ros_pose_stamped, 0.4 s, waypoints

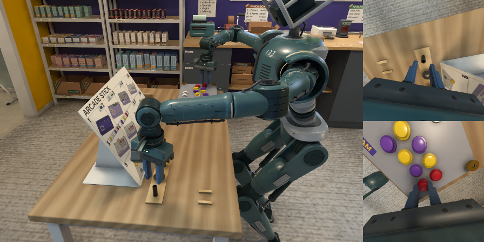R 373 -250 86, 0 0 -100, 92 -38 0, 23. L 507 538 81, 0 0 -100, 90 -43 0, 29. Base. Camera 373 1076 572, 9 -87 -49, -100 -10 0
right_pose: {position: {x: 0.3729, y: -0.2500, z: 0.0856}, orientation: {x: 0.832, y: 0.555, z: 0.000, w: 0.000}}
right_gripper: {position: 0.0232}
left_pose: {position: {x: 0.5069, y: 0.5378, z: 0.0809}, orientation: {x: -0.844, y: -0.536, z: 0.000, w: 0.001}}
left_gripper: {position: 0.0291}
base: {forward: 0.0000, left: 0.0000, turn_left: 0.000}

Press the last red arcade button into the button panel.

right_pose: {position: {x: 0.3729, y: -0.2498, z: 0.0754}, orientation: {x: 0.832, y: 0.555, z: 0.000, w: 0.001}}
right_gripper: {position: 0.0000}
base: {forward: 0.0000, left: -0.0002, turn_left: 0.000}
